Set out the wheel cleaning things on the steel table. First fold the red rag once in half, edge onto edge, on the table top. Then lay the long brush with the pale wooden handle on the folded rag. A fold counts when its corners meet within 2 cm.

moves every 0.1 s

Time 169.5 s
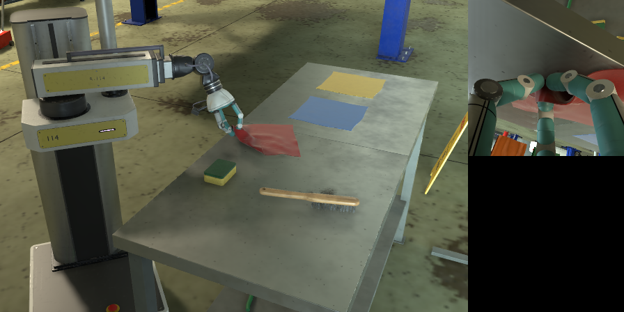C529 R500686637541587473552502586005t500489645i509504644m491505644e451633647

hold
hold
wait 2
Rt500499500i500501500m501500499
Rt500493501i506505502m495504501
Rt500487502i512508503m489507502
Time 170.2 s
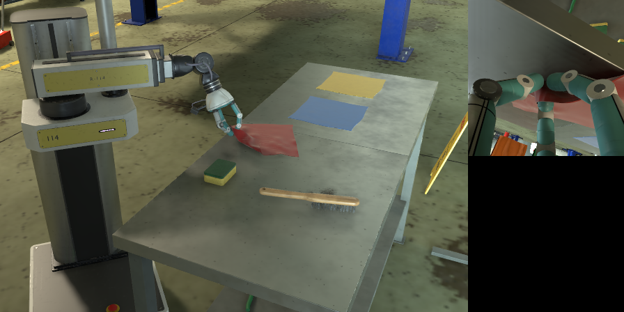C529 R500686637540587471552504585008t500487645i510505644m490506644e451633648

Rt500487502i512507503m488507503
hold
Ri504502500
Rm498501500
Rt500501500
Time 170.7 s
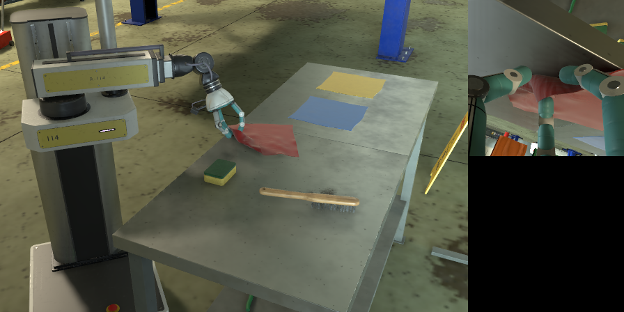C529 R500686637540587471552504585034t500474647i522512646m478513647e451633648

R498499500498501501500t500497500i503502500m497502500
R496498500495501502500t500494500i506504500m494503500
R493497500492502504500t500491500i508505500m492504500
R491497500490503506500
R490496500490503506500
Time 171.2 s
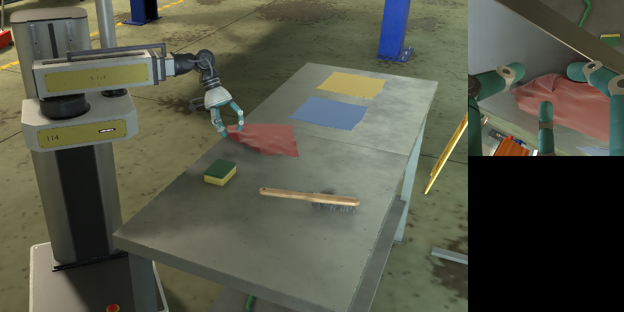C529 R497685637534585459554518582052t500466647i529517646m471517647e452633653

R489496500492503505500
R490496499494502504500
R492497500495502503500
R495498500497501502500
hold
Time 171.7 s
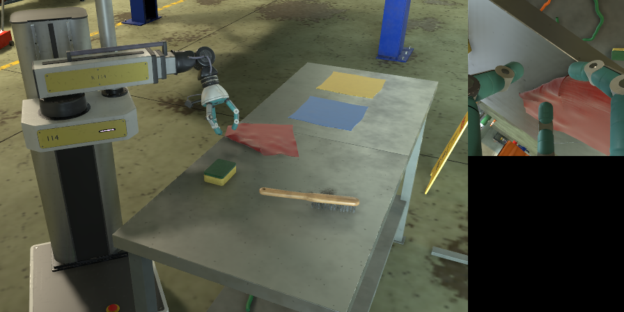C529 R492684636528582451555528578053t500465647i530518646m470517647e452633658

hold
R500499500500500500500
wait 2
R500496500e501496500
R500489500e501489500
R500481500e500482500
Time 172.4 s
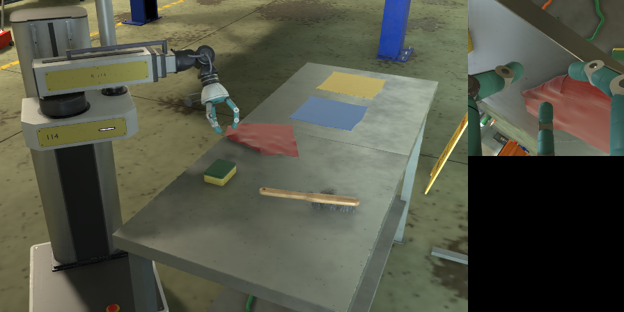C529 R492682636528582450555528578053t500465647i530518646m470517647e452631658

R500477500e500478500
R500479500e501479500
R500487500e500487500
hold
hold
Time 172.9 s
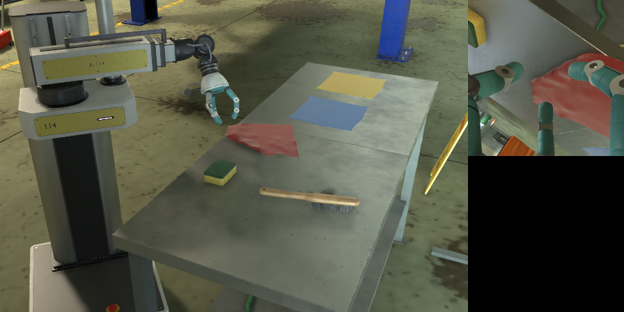C529 R492673636528582451555528578053t500465647i530518646m470517647e452623658

hold
hold
R507501501501502500500t500502500i499499500m502499500
R516503501504503500500t500505500i496498500m505497500
R523508501508504502500t500505500
R526511501511505504500t500505500i496498500m505497500
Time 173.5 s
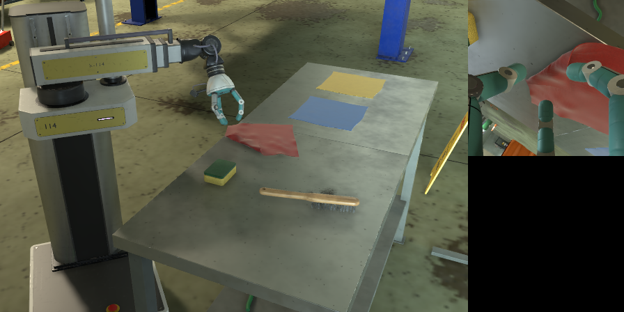C529 R497675637526584453558526578048t500468647i528517646m472516647e459623657

R527513501513505506500t500504500i496497500
R525513501514505507500t500502499i499499499m503499499
R523512501515505508500t500505498i494496498m507496497
R522510501515505508500t500501500i498499500m501500500
R523508501514506508500t500502500i498499500m503499500
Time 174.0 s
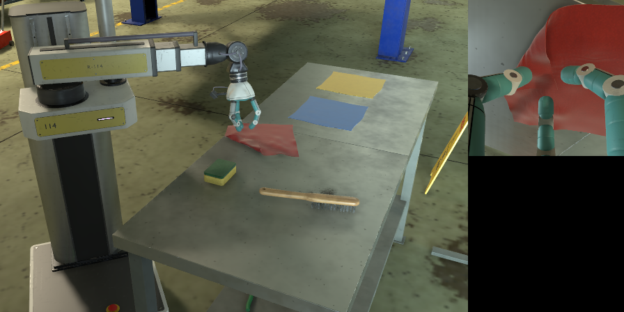C529 R509682638511596474563514577034t500475645i523513645m479512645e480623648

R524505500513506508500t500504499i496498499m505497499
R525503501512505507500t500499501i501500501m498501501
R524502501510505506500
R520500501506505504500
R515500501503504502500m498501500
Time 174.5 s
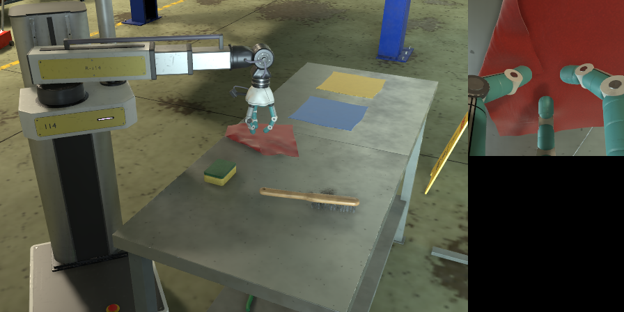C529 R523684639496600495570506571036t500474647i523513647m478513647e500623640

R508500500t500499500
R503500500
R500500500500500500500
hold
hold
R500505500e500505500
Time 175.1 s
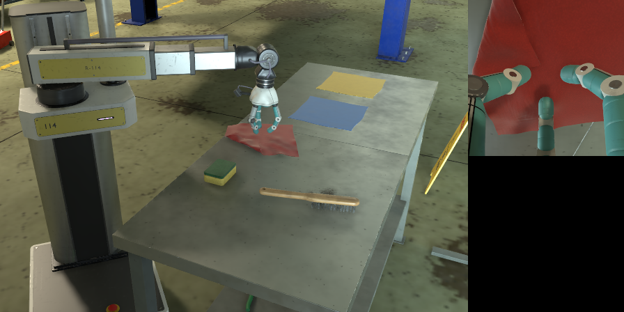C529 R525684639496600496571506570037t500473647i523513647m477513646e502623639

R500511500e500512500
R500516500e500516500
R500513500e500513500
hold
hold
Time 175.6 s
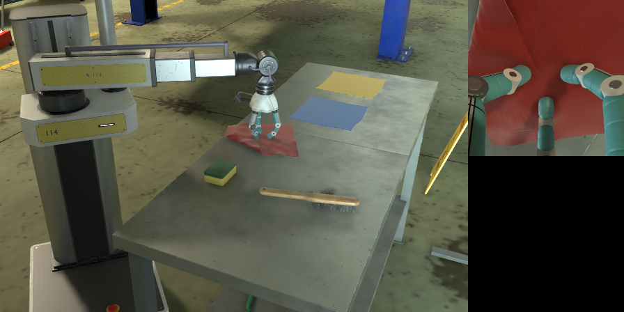C529 R525690639496600496571506570037t500473647i523513647m477513646e502628639

hold
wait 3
R500501500
R500502500
R500503500
R500504500
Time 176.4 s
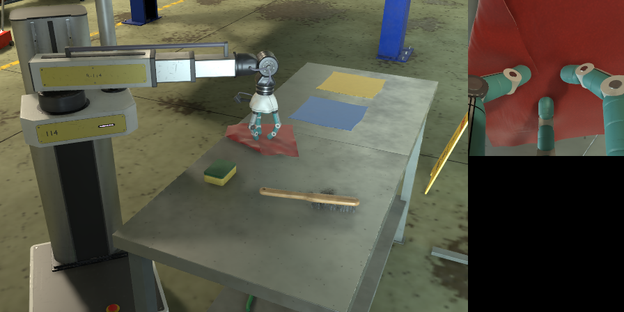C529 R525690639496600496571506570037t500473647i523513647m477513646e502629639

R500504500
R500504500
R500499500i501501501m499501501e500499500
Ri502502502
Rm498502502
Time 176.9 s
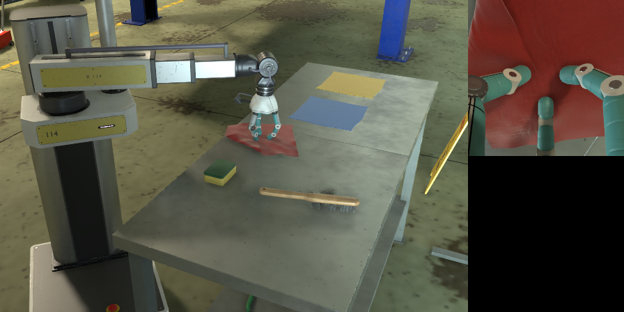C529 R525691639496600496571506570036t500473647i522513646m478513646e502629639

Ri502502501
hold
Rm498501501
hold
R500501500
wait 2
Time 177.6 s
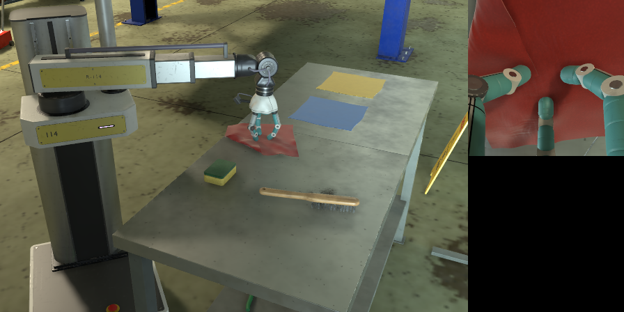C529 R525691639496600496571506570037t500473647i523513646m477513646e502630639

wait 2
R500500499i502502502
R500499499
Ri503502502
R501500500
Rm498501501
hold
R500500500
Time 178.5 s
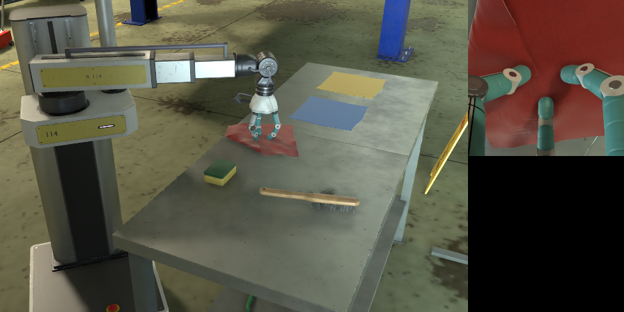C529 R525691639496600496571506570037t500473647i523513647m477513647e502629639

R500500500501500499500
R500500500502500498500
R500500500502500498500i503502501
hold
hold
R500500499t500499500i504502501m497503501
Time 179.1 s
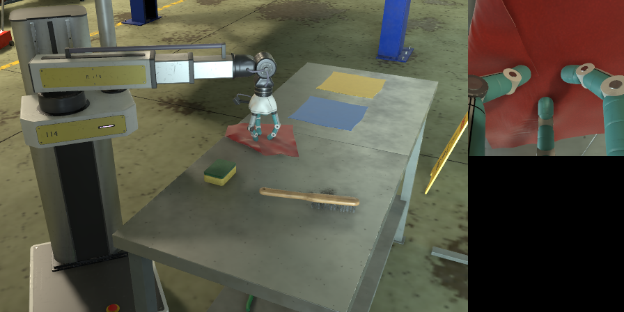C529 R525691639499600498571502570037t500473647i523513647m477513647e500629638

R499500499501500500500t500495500i507504501m493505501
R499500499t500490500i511507500m489507500
R499500499t500485500i515509500m485509500
R499500499t500482499i518510499m481510499
Rt500481499i519510499m480511499
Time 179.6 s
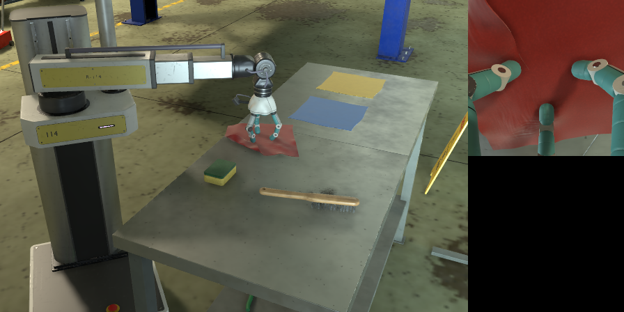C529 R524691639499600499571502570065t500459646i536521647m466520646e500629637

R499500499t500482498i518510498m480511498
R499500498t500492500i509505499m482510498
Rt500496501i503502500m490505499
R499500499500500499500t500496501i502501501m498501501
R498500499t500493501i504502501m500500502
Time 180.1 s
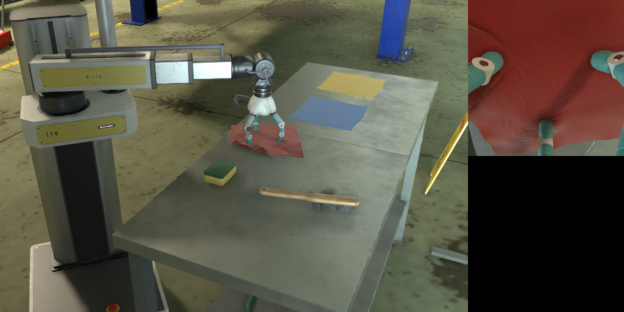C529 R524691638499600499571501570104t500443646i551530646m444532645e499629636

Rt500491501i507504501m498501502
R499500498t500490500i508505500m494503501
Rt500489500i509505500m492504500
R499500499t500485499i510505500m491505500
R498500499t500485498i510506500m491506500
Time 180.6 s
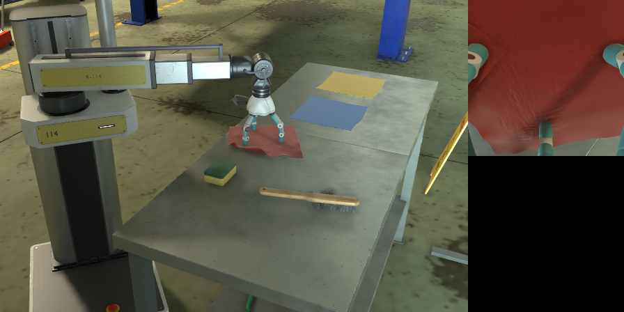C529 R523691637499600499571501570130t500426647i563536647m437536647e498629636

Rt500489499i508505500m492505500
R499500498t500497500
R499500498t500501501
hold
R498500499
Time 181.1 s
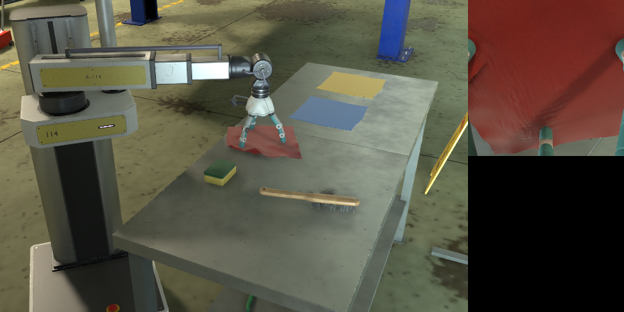C529 R522691637499600499571501570142t500417646i571541646m429541646e497629635

hold
R499500499
R499500499
R498500498
hold
